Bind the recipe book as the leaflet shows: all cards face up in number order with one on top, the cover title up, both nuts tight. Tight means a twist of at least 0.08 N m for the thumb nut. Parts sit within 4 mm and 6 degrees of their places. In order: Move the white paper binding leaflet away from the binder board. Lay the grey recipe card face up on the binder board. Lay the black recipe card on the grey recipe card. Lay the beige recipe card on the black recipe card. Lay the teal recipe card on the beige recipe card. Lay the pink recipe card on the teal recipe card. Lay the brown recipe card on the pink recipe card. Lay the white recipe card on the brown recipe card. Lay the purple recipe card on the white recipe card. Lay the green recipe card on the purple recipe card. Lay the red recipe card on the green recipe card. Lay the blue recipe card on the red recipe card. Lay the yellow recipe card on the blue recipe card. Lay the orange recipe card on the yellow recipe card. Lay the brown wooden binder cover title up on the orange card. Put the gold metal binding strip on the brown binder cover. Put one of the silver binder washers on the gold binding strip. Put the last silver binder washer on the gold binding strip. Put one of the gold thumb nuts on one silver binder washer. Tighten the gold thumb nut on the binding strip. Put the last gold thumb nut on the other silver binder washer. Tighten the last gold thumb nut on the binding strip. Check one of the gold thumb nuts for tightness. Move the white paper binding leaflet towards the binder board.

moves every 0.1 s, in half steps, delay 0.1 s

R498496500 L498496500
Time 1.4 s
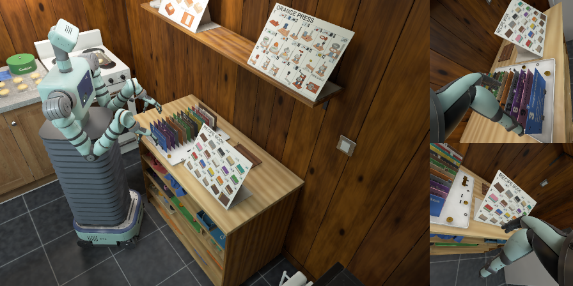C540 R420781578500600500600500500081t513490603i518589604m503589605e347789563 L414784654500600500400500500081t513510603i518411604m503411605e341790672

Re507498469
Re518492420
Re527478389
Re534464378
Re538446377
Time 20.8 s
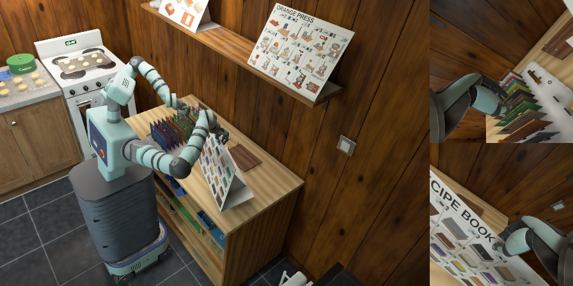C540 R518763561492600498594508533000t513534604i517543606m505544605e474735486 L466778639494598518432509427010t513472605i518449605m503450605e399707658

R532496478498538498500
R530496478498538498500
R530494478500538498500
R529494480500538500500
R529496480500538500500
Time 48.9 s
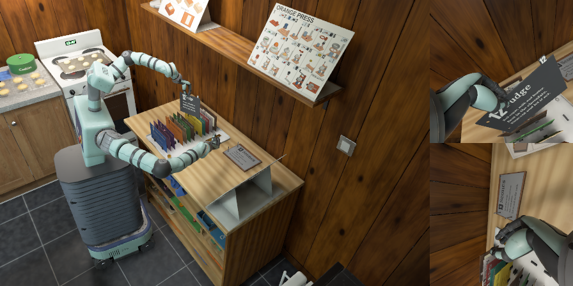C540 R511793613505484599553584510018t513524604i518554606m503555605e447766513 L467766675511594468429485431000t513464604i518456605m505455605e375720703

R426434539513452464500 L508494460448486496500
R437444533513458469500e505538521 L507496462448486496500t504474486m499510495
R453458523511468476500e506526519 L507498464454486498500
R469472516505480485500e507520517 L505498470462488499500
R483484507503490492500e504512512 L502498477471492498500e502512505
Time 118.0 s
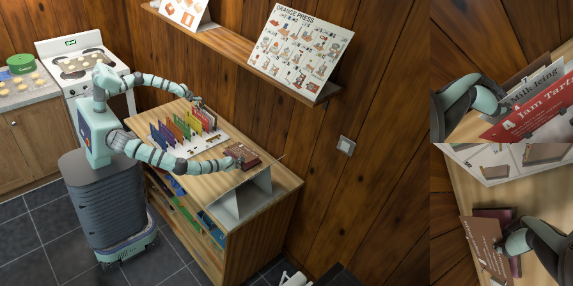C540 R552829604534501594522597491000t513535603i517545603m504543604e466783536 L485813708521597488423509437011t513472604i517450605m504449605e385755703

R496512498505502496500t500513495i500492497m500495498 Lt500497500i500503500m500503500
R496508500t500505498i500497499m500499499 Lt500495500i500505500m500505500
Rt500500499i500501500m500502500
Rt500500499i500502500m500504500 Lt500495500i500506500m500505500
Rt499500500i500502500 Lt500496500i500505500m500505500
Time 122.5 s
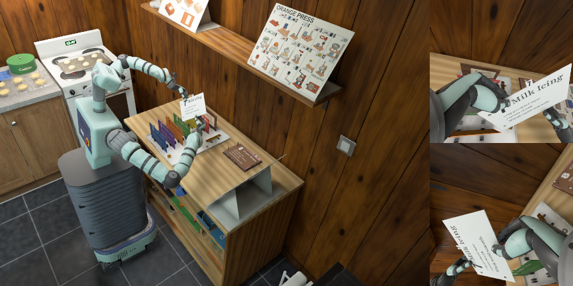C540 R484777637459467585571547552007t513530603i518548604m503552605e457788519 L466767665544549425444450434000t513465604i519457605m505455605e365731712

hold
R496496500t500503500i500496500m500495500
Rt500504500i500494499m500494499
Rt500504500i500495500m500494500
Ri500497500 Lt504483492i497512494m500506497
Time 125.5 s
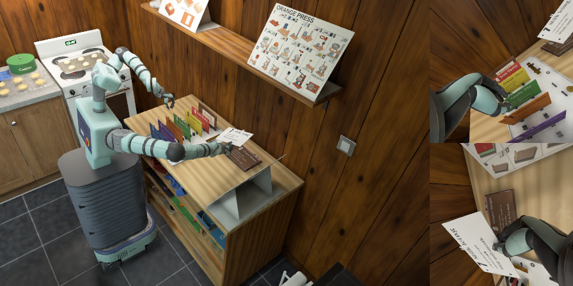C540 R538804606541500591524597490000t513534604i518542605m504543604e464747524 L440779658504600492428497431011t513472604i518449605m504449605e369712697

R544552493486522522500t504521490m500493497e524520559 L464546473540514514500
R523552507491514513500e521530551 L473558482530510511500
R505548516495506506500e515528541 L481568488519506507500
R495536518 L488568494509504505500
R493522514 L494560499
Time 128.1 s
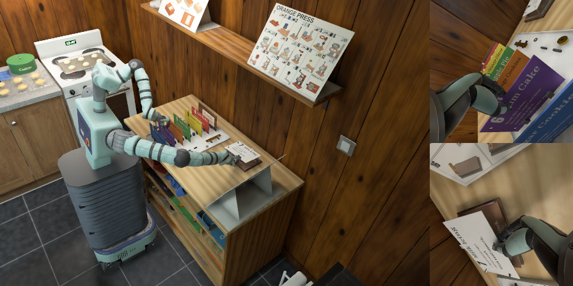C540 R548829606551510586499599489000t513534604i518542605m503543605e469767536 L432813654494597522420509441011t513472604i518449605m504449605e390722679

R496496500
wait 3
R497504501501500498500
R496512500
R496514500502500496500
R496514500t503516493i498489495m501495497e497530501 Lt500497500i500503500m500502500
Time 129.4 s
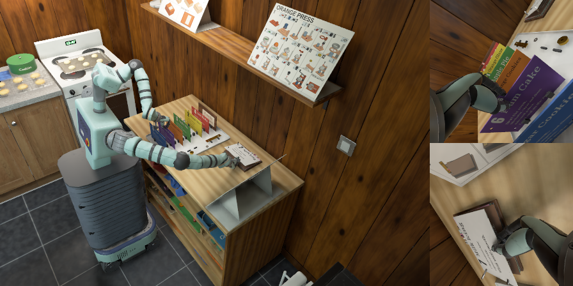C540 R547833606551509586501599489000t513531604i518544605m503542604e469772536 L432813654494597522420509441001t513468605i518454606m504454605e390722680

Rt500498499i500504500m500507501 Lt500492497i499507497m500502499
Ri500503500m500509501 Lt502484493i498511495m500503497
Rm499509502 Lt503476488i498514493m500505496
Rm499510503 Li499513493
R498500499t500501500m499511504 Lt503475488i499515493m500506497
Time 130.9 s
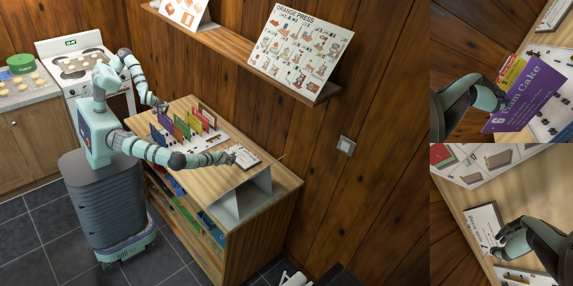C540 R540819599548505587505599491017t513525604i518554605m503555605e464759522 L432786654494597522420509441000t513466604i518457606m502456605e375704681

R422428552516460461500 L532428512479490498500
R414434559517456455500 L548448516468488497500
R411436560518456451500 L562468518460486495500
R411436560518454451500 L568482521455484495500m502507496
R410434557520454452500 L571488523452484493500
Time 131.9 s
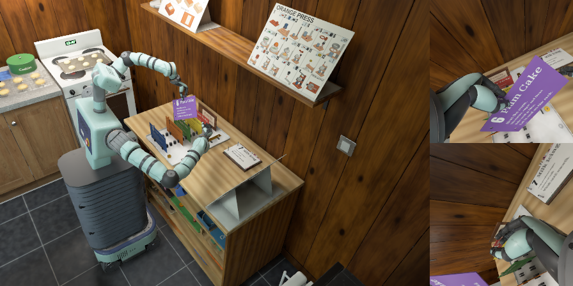C540 R494782627464472589563563545017t513524604i518554605m503554605e457782513 L464762660504588452436465431000t513466604i518457606m505456605e378718694

R481486511505492491500 L536496509474490494500
L520496506484494496500
L508498502
L500498500498498499500
hold
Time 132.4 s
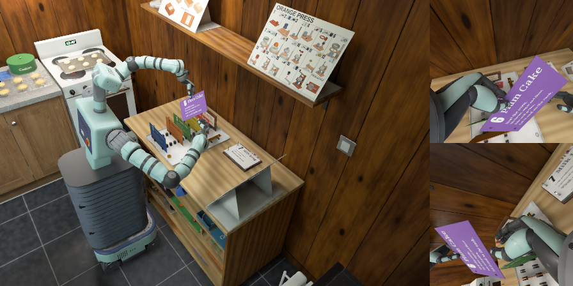C540 R489779630455472585564556552017t513524604i518554605m503554605e457785516 L474761663511576435440453435000t513466604i518457606m505456605e382725694

hold
hold
R491490509501502498500
R483484520501504498500t500503500i500498500m500497500
R478482529499504497500t500504499m500498499
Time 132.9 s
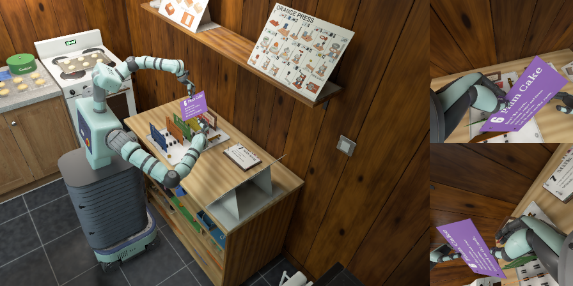C540 R489778631456472585565556552017t513524604i518554605m503554605e458784516 L474761663511575435441453435000t513466604i518457606m505456605e382725695

R476480535499504497500t500511497i499494498m500496498
R481484528t500502500i499499500m500499500
R486490518501502498500t500506499i499496499m500497500
Rt500496502i500502501m500500501
Rt500501501i500497501m500496500
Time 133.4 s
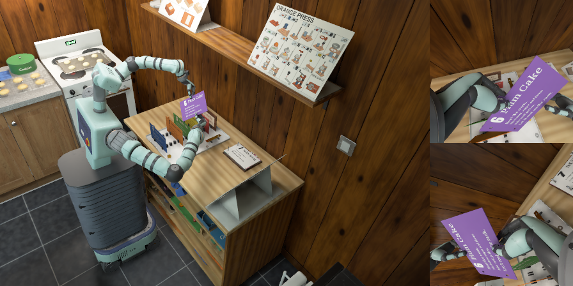C540 R484775638458472586567554550006t513531603i517550604m503550605e461777519 L474761663511575435441453435000t513466604i518457606m505456605e382725694

R497496501t500501501m500496500
Rt500504500i500496500m500495500
Rt500505500i500494500m500495500
Rt500504500i500494500m500495500 Lt503482493i499512495m500506497
Rt500501500m500499500 Lt501494498i500504498m500502499
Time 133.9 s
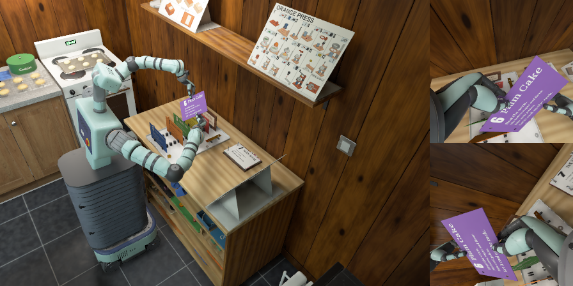C540 R485775638458473586567554550000t513533605i517546606m503546605e461777519 L474761663511575435441453435000t513466604i518457606m505456605e382725694

Rt501509496i500495497m501498498 Lt500501500i499500500m500499500
Rt502518492i499491495m501495497 Lt499501500i498498500m500499500
Rt503523489i499488493m501493496 Lt499502500i499498500m500498500
Rt502521490 Lt500502500i500498500m500498500
Ri500486493m500492496 Lt500505500i500493500m500495500
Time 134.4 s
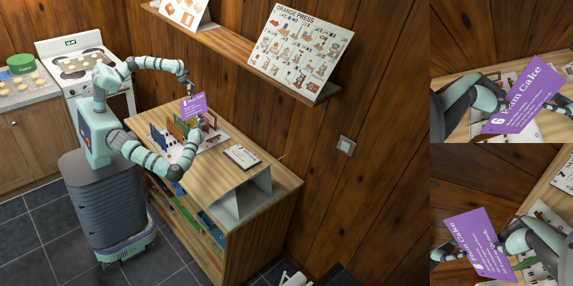C540 R485775638458473586567554550000t513536604i516545605m504545605e461777519 L474761663511575435441453435002t513469605i518455606m505454605e382725694

Lm499495500
R496496500m500493497 Lt500503500
hold
L496496503
R501498494 L495490506
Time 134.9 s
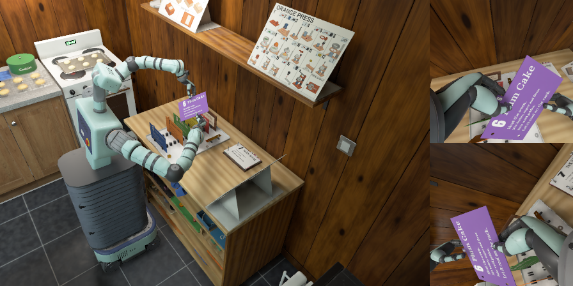C540 R484775638458473586567554550000t513536604i515545605m504543605e461777519 L474761663511575435441453435011t513473605i518448606m504449605e382725694

R507502486499502502500 L493486510i500501499
R519510476496506507500 L489484517504502500500
R535518466495512513500 L485486521512504499500t500499500
R554530456493522523500 L477498524521508498500
R569536448489528530500 L468516524532512498500
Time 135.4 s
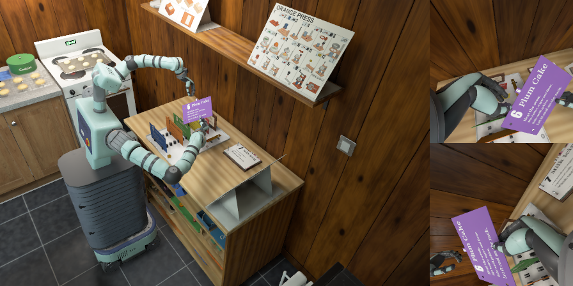C540 R492779631466472590566561544000t513536604i515545605m504543605e459777516 L472759667510579440439457433011t513472605i518449605m504449605e381724695

R581542447485534537500 L460536520543514499500
R587546448484538541500 L456554516550516499500
R590546447483540543500 L453564512555518499500
R593544446483542543500e518424527 L453568509555520499500
R593542446483542543500e519430537 L458572508547518500500
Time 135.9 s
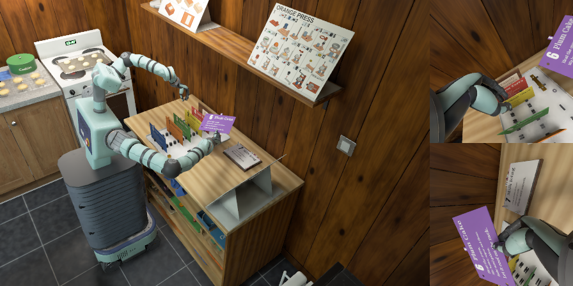C540 R517792618507480598547587514000t513536604i515545605m504543605e460763513 L461773673505598479428489431010t513472605i518449605m504449605e374720699

R593542446483540543500e522450545 L463574506540514500500
R588546451482538540500 L472578506530508499500
R582546459484536537500t500520490i501485493 L482580504519506498500
R565550475487530529500 L490572502
R543554491488522523500 L496560500502500501500
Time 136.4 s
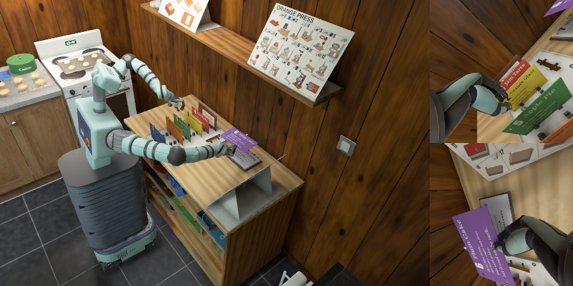C540 R542806604544504590512599490000t514535604i518545605m504544605e465753524 L454795675506600508421509439010t513472605i518449605m504449605e377723699

R521552506493514514500i497490495m500493496 L496542500
R505546516497508505500i496492496 L496526500
R494536515497504501500
R493522510t502521490i497490495 L496500500
R495508506
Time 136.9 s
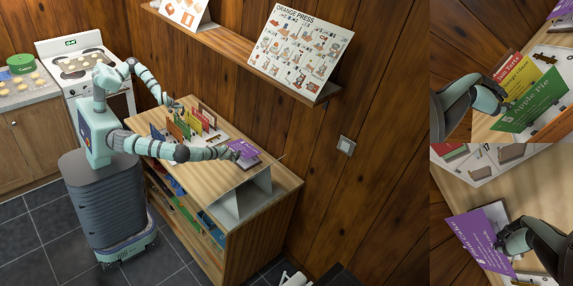C540 R547820606551512585502599485000t513535604i519544605m503544605e469759534 L454804675505600508421509439010t513472605i518449605m504449605e380729699

Ri498488495 L497498501
R496496503i500487494
hold
hold
hold
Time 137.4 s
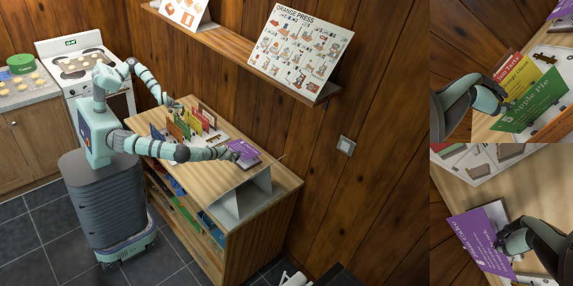C540 R547821606551512585502599485000t513535604i520544605m503544605e469759535 L454804675505600508421509439010t513472605i518449605m504449605e380729699

R496498500499498497500i496489496m501492496 L496506500
R496500500499498493500 L496516500
R496506503497500487500 L498526499
R495510502497498485500i499487494 L498532499500502500500
R495510502498498486500 L497528501
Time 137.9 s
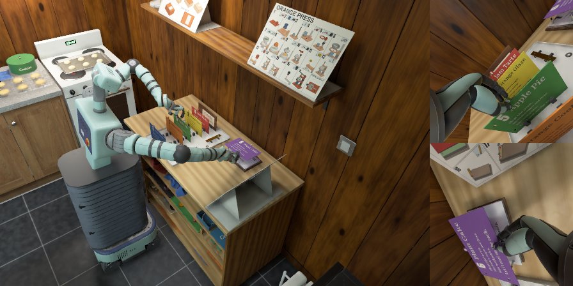C540 R547823606551510585509598483000t513536604i517545606m503544605e469760535 L454809675505600508421509439010t513472605i518449605m504449605e381732699

R496510500498498490500 L497516501
R496512500 L496506500
R496514500
R496510500
R496504500
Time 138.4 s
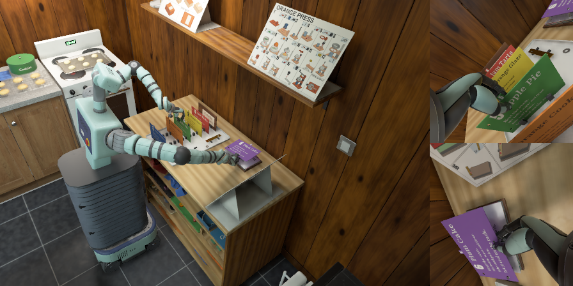C540 R547827606550508586514597483000t514535604i521544605m503544605e469763535 L454813675505600508421509439010t513472605i518449605m504449605e382735700

R497500501
hold
hold
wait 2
R497484501
R496476500t502520490m501492495
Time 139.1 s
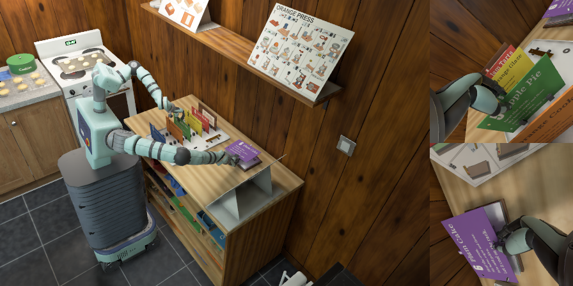C540 R547828606550508586514597483000t514535604i521544605m503544605e469764536 L454813675505600508421509439010t513472605i518449605m504449605e382735700

R496472500
R498472499501502498500
hold
hold
R498494499
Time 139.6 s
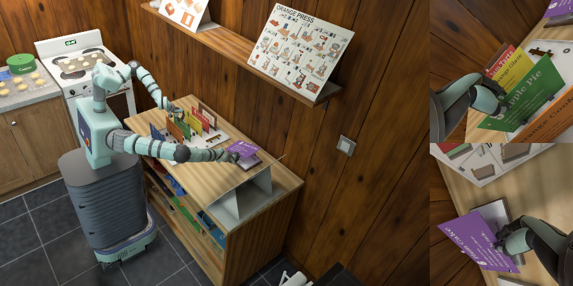C540 R547823607551507586515597483000t513535604i521543605m504545605e469760535 L454813675505600508421509439010t513472605i518449605m504449605e382735700

Rt504520491i496488494m500490495
hold
hold
Rt504522490i494488494
R496494500500500504500
R495494502502502510500
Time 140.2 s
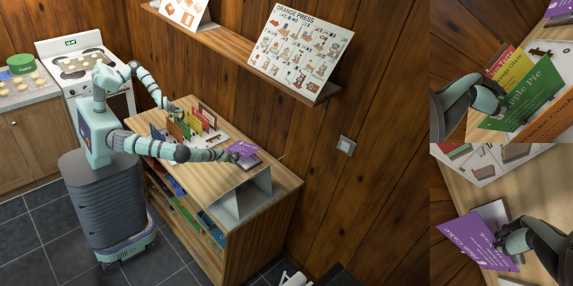C540 R547823606551507586515597483000t514535604i521543605m505545605e469760535 L454813675505600508421509439010t513472605i518449605m504449605e382735700

R496492503507504517500i502489495m499493497
R496488503510506525500
R495488502507506526500
R495490502505504521500t501521490i498486494
R495492502504502513500
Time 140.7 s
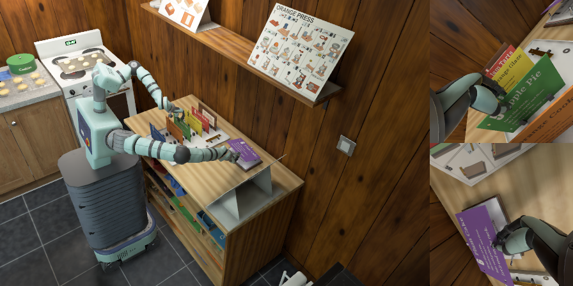C540 R547822606552513584496599488000t517535604i519545605m504542604e469761535 L454813675505600508421509439010t513472605i518449605m504449605e382735700

hold
hold
R497494501500500500500
Rt499519490i503485493m500496497
hold
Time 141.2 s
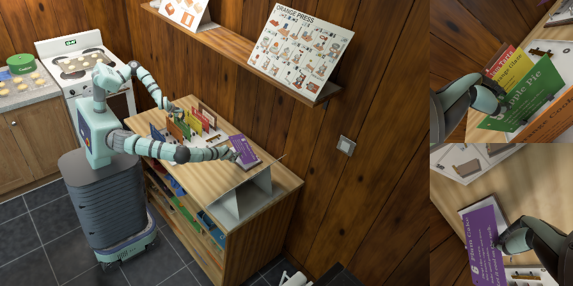C540 R547822607552514584490599489000t516537604i514545605m504541604e469761535 L454813675505600508421509439010t513472605i518449605m504449605e382735700

R496496500
hold
Rt498519491
R497496501499500497500
R497496501495498493500
R496494500489496486500 L497498501
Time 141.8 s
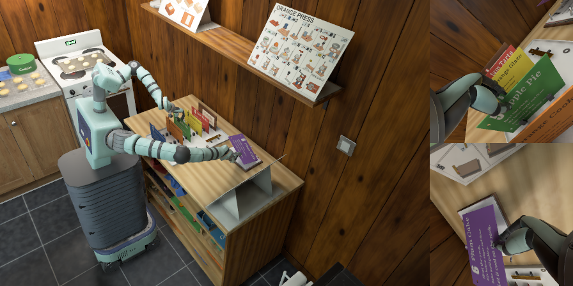C540 R547822607552514584490599489000t515537604i514546605m503541603e469761535 L454813675505600508421509439010t513472605i518449605m504449605e382735700

R496496500486496479500t497519491i503484493m501496498
R497496501484496474500
R497496501484496474500
R495496502483496476500
R495498502483494476500t496519490i503484492
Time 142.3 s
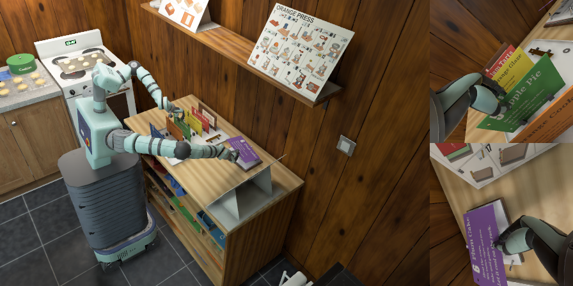C540 R547822607552515584510597477000t515537604i514546605m504542604e470755538 L454813675505600508421509439010t513472605i518449605m504449605e382735700

R495496502483494476500e504448576
R496494500484496474500e500456574
R499492497483498476500e501484546
R500496496487500482500e502502521
R497496496492500489500t495519490m500496498
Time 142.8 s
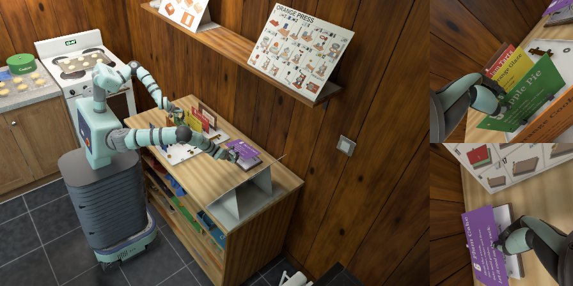C540 R546822607551515585534587464000t515536604i515546605m504542604e470743552 L454813675505600508421509439010t513472605i518449605m504449605e383735700

hold
hold
hold
hold
hold
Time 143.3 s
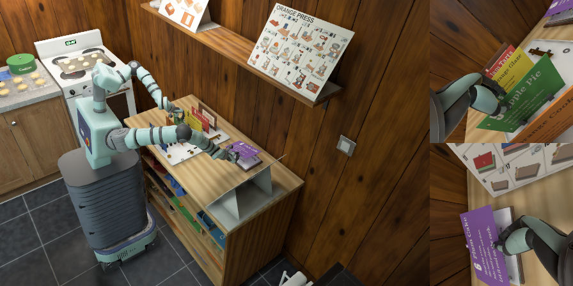C540 R547822606552516584538584461000t514536604i515545605m503542604e470742554 L454813675505600508421509439010t513472605i518449605m504449605e383735700

R497496501505500503500t494519490
R497496501511498505500
R497496501512498508500
R498494499512498508500
hold
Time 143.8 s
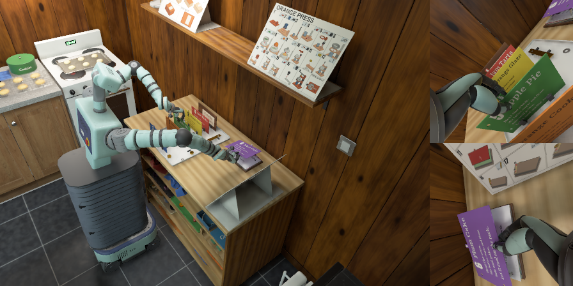C540 R547822607550513585533588467000t514536604i515545605m503543604e470746549 L454813675505600508421509439010t513472605i518449605m504449605e383735700

hold
hold
hold
R496496500
hold
hold
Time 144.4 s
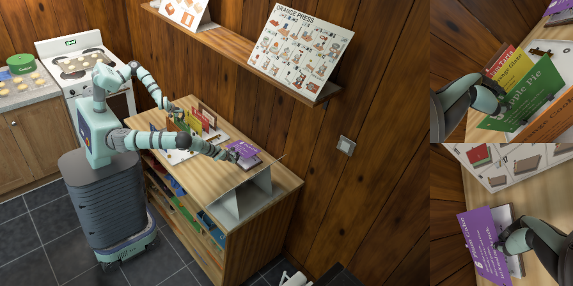C540 R547822606550511586533589469000t513536604i515545605m503543604e470748545 L454813675505600508421509439010t513472605i518449605m504449605e383735700

hold
R495496502504500505500t494519490
R496496503509500509500
R497494501509500509500
R496494498507500508500
R496494498506500505500
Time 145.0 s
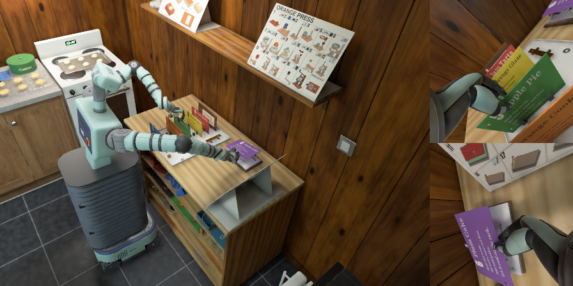C540 R547822607549510586528592473000t513536604i515545605m503543604e470751542 L454813675505600508421509439010t513472605i518449605m504449605e383735700

hold
R495494502500500500500
R496494503
hold
hold
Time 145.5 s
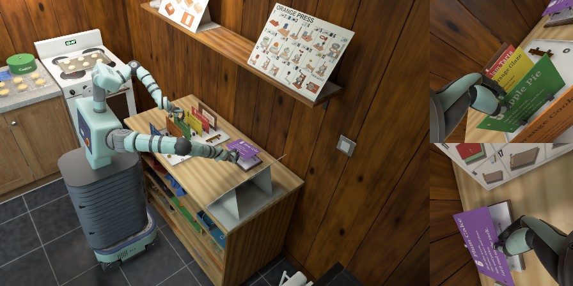C540 R547821606549509586525594475000t512536604i515545605m503543604e470752540 L454813675505600508421509439010t513472605i518449605m504449605e382735700

R496496500
hold
hold
R495500502503498504500
R496504500504498506500
R498508499504498509500
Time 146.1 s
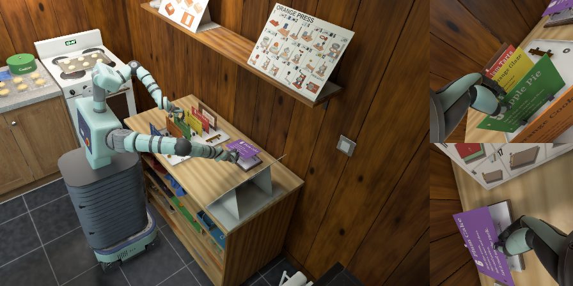C540 R547822607549510587524594476000t512536604i515545605m503543604e470754539 L454813675505600508421509439010t513472605i518449605m504449605e383735700

R496514498506498510500
R496516498
R496514498
R496510500
R495504502
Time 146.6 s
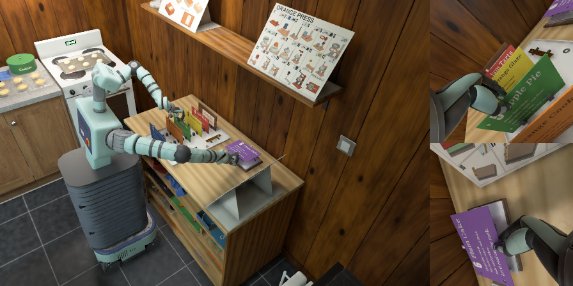C540 R547827606547510588519596480000t512536604i515545605m503544605e470761536 L454813675505600508421509439010t513472605i518449605m504449605e382735700

R495502502
hold
hold
R497494501
hold
hold
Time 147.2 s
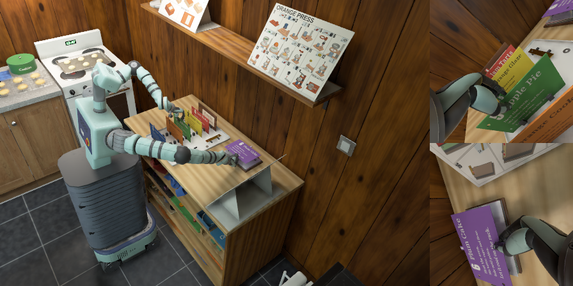C540 R547828606547509588519596480000t512536604i515545605m503544605e469763536 L454813675505600508421509439010t513472605i518449605m504449605e383735700

hold
R497486501
R497476501
R496472500
R496474500
R496482500
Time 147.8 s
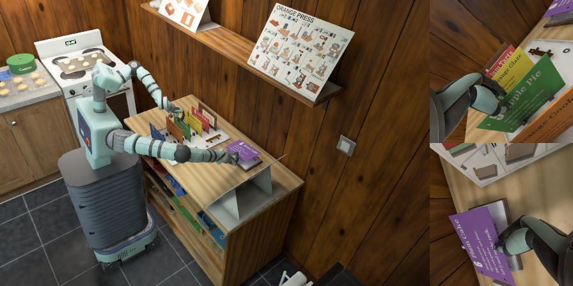C540 R547825606547509588519596480000t512536604i515545605m503544605e469760536 L454813675505600508421509439010t513472605i518449605m504449605e383735700

hold
hold
hold
hold
R497496501500500504500
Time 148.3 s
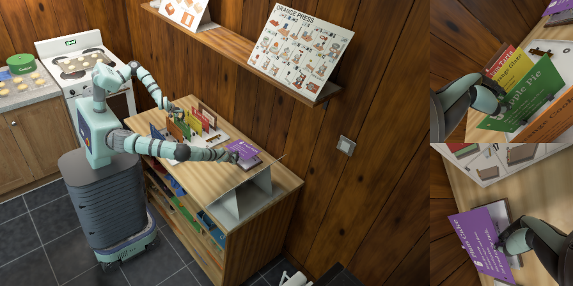C540 R547823606547509588519596480000t512536604i515545605m503544605e469758536 L454813675505600508421509439010t513472605i518449605m504449605e383735700

R497498501500500509500
R497502501501498512500
R499504502501500512500e501528503
R498510499501500507500i501486494m501493496
R496512498
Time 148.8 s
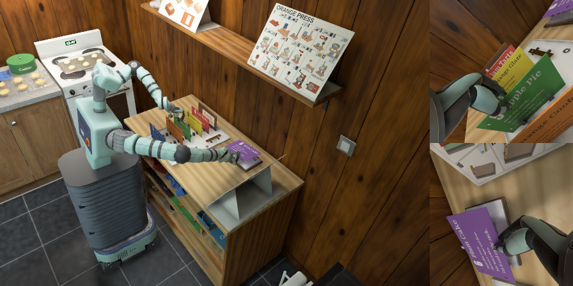C540 R547825606546513588510597480000t511536603i515545605m503544605e469761536 L454813675505600508421509439010t513472605i518449605m504449605e383735700

R497510501
R496506503t498520490i498490496m500492495
R495502502i497493497m500491495
hold
Rt499519491i498489496m500492496
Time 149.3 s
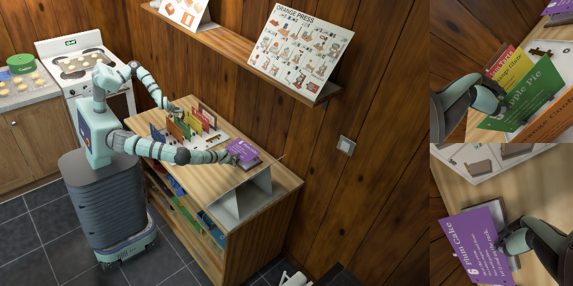C540 R547828606545513588510598480000t511536603i519546605m504545605e469765536 L454813675505600508421509439010t513472605i518449605m504449605e382735700

Ri498487495
hold
hold
R498486499i500486493m501493496
R498476499
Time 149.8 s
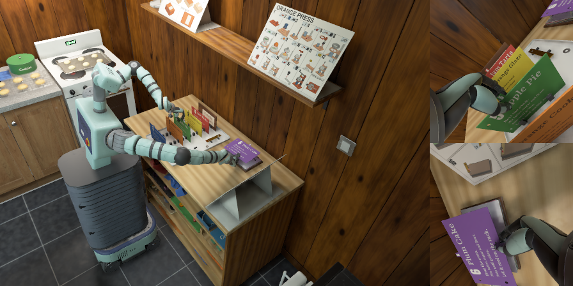C540 R547828606545513588510598480000t511536603i516546606m502545605e469765536 L454813675505600508421509439010t513472605i518449605m504449605e382735700

R496472500500500500500
R495472502t500519491i497491496
R497482501t501520491i497493497m502491496
hold
Rt502519491i498490495
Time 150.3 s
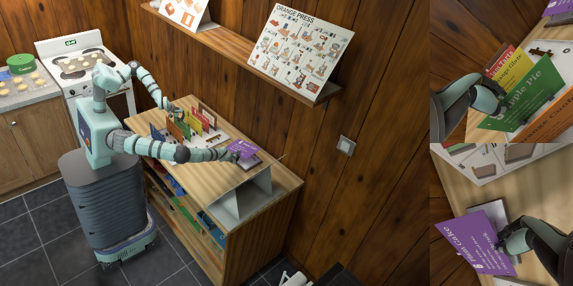C540 R547823606545513588510598480000t510536603i519545605m503546605e469761535 L454813675505600508421509439010t513472605i518449605m504449605e382735700

Ri498489495m501489494
hold
hold
R496492500499502506500t503518491i499488495m499488493
R496490500500502513500
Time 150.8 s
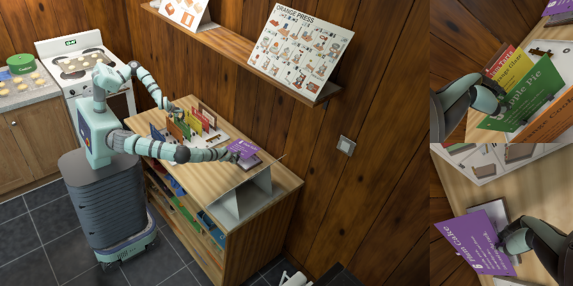C540 R547823606546514588509598480000t510537603i518545605m505546605e469761535 L454813675505600508421509439010t513472605i518449605m504449605e382735700

R497486501499504520500
R497486501498506526500t504519491m500490495
R497486501499504524500
R497488501500502518500
R496492503500502509500i500488494m501492496
